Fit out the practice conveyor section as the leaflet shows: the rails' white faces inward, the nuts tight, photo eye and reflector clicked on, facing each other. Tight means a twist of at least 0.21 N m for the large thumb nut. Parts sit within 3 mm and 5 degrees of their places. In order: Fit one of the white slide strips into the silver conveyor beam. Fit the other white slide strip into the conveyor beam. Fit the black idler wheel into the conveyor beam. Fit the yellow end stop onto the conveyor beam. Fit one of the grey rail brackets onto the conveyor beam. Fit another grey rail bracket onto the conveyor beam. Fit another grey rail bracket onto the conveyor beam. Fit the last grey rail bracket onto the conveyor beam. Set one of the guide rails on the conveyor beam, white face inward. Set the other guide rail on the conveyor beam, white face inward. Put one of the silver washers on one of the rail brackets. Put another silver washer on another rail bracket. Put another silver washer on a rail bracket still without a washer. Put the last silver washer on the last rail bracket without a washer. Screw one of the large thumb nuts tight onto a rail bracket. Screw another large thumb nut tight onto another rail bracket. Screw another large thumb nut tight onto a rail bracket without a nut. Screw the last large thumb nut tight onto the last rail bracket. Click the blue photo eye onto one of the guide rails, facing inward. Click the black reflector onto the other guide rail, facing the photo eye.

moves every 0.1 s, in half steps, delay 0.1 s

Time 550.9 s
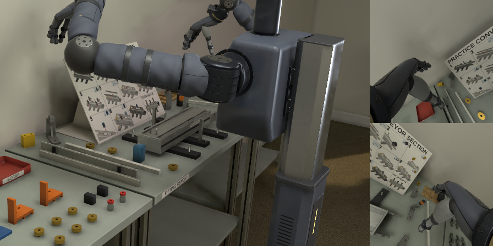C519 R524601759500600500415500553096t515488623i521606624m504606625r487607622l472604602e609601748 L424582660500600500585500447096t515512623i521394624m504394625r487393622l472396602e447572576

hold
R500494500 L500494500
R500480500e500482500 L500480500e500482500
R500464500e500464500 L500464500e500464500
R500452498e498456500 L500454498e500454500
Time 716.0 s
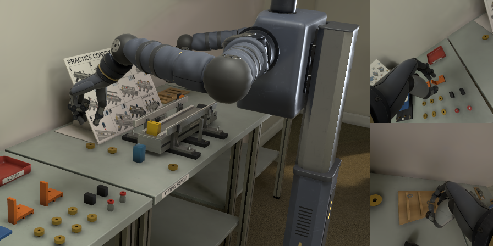C519 R498649803499600501453499588000t518536605i519555607m507545564r490542557l478541552e586585764 L451612571500600500594500466021t515472625i524435625m506436625r490460566l479461560e528562502

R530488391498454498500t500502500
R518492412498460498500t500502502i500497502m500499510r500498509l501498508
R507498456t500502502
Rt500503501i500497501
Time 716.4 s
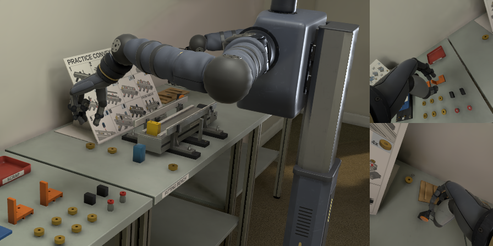C519 R504646783500600501430499571000t518539606i519553607m507543569r490540562l479540556e600581765 L451612571500600500594500466021t515472625i524435625m506436625r490460566l479461560e528562502

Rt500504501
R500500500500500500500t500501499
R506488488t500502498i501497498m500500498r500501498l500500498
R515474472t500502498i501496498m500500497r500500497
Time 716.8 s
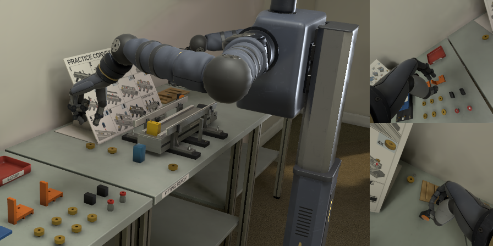C519 R504646783500600500430500571000t518540607i519552608m507544574r490540566l479539560e601581765 L451612571500600500594500466021t515472625i524435625m506436625r490460566l479461560e528562502

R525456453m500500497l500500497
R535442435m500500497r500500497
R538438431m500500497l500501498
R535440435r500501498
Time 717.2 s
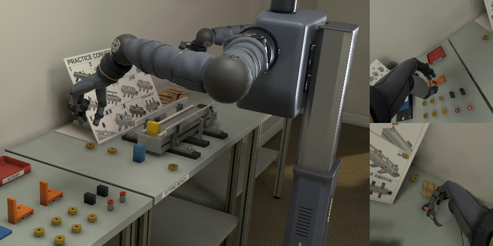C519 R509638773500600501430499571000t517540606i520551608m507544571r490540563l479539557e606578765 L451612571500600500594500466021t515472625i524435625m506436625r490460566l479461560e528562502

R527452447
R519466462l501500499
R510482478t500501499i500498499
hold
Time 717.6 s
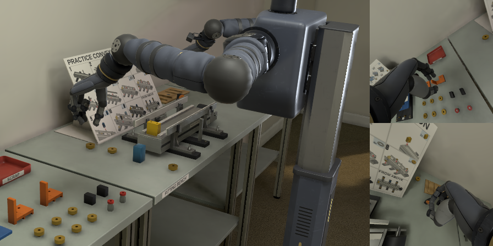C519 R515627761500600501430499571000t517540606i520551608m507544568r490541561l479540555e611574765 L451612571500600500594500466021t515472625i524435625m506436625r490460566l479461560e528562502

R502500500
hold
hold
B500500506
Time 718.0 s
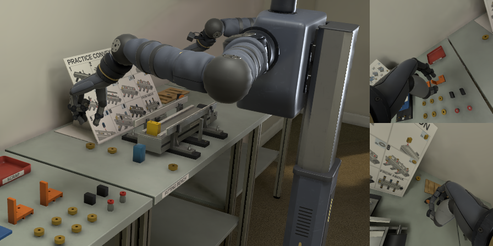C519 R515626761500600500430500571000t517539606i519551608m507544568r490541561l479540555e611574765 L451612571500600500594500466021t515472625i524435625m506436625r490460566l479461560e528562502

B500500521
R498500498 L500500498 B500500539
B500500553
R496498496 B500500562
